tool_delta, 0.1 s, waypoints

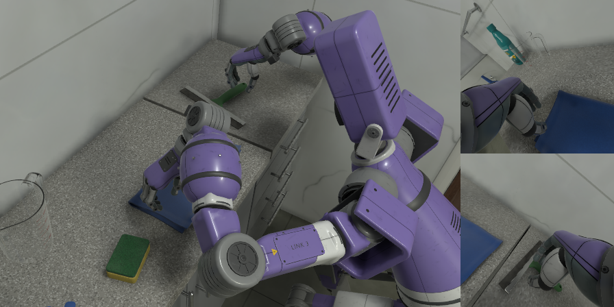R 91 720 1025, 0 100 0, -89 0 46, 31, tips 15 24 124, 21 70 125, 4 70 125, -12 70 122. L -85 765 645, 5 100 5, 88 -7 47, 30, tips 15 -24 124, 21 -69 125, 4 -70 125, -12 -70 122. Camera 847, 6 69 72, 100 -8 0

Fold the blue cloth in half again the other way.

R457511491501500501501t500500500i500500500m500500500r500500500 L512488501498503460501t500500500i500500500m500499500r500500500
